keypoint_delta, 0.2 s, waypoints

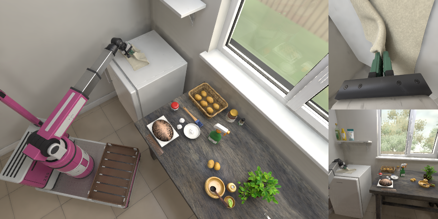R -284 1135 1228, 47 82 32, -68 57 -46, 6. Camera 1200, 0 87 50, 100 0 0

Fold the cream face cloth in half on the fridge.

R496509497496504498502499502
